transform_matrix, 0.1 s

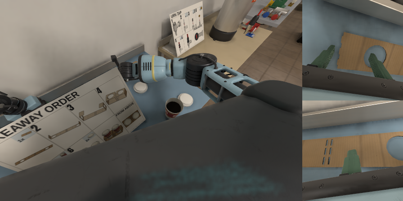R 666 47 48, 63 41 -66, 54 -84 0, 0. L 546 422 40, 28 0 -96, 39 -91 12, 84. Base. Head -19 59. Camera 156 -23 522, 49 -17 -86, -33 -94 0
right matrix: 0.557 0.543 0.628 0.666 0.359 -0.840 0.407 0.047 0.749 -0.002 -0.663 0.048; gripper: 0.000
left matrix: 0.878 0.388 0.279 0.546 0.405 -0.914 -0.002 0.422 0.254 0.115 -0.960 0.040; gripper: 0.084
base: 0.000 0.000 0.000
head: -0.339 1.028

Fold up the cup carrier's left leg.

right matrix: 0.557 0.543 0.628 0.667 0.359 -0.840 0.408 0.048 0.749 -0.002 -0.663 0.038
left matrix: 0.878 0.388 0.279 0.541 0.405 -0.914 -0.002 0.429 0.254 0.115 -0.960 0.035; gripper: 0.044
head: -0.338 1.028
